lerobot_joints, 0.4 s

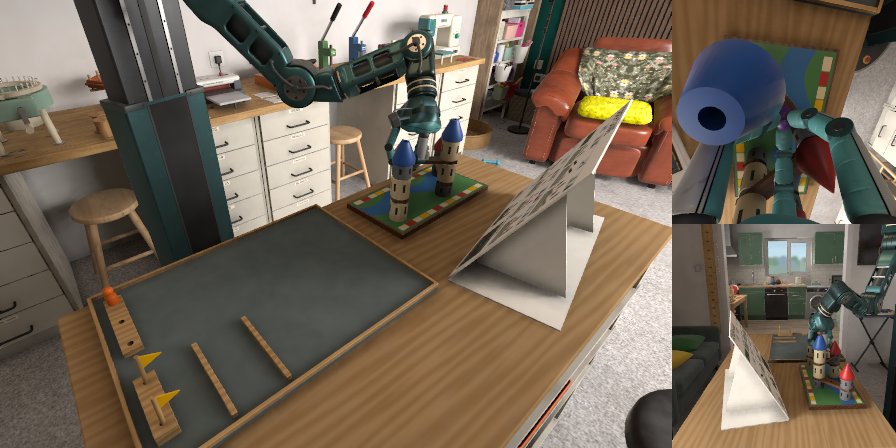R joints -29 36 75 -40 -101 -126, 529 166 114, -13 -11 -99, -77 64 3, 9, tips 0 -13 152, 11 7 152, -11 6 152. Torso joints 720. Base. Camera 829 -546 470, -47 68 -56, 83 56 -2
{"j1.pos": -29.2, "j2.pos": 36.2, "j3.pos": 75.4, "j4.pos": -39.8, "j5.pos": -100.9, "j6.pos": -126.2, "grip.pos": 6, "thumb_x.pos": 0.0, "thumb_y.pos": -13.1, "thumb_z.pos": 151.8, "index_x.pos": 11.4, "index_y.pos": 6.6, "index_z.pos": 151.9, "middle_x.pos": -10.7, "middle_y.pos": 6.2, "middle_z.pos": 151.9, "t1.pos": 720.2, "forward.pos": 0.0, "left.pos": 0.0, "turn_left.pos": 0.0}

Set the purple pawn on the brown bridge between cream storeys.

{"j1.pos": -29.1, "j2.pos": 35.5, "j3.pos": 74.7, "j4.pos": -39.6, "j5.pos": -99.7, "j6.pos": -125.4, "grip.pos": 0, "thumb_x.pos": 0.0, "thumb_y.pos": -5.2, "thumb_z.pos": 147.9, "index_x.pos": 3.4, "index_y.pos": -0.4, "index_z.pos": 146.9, "middle_x.pos": -2.7, "middle_y.pos": -0.8, "middle_z.pos": 146.9, "t1.pos": 720.2, "forward.pos": 0.0, "left.pos": 0.0, "turn_left.pos": 0.0}
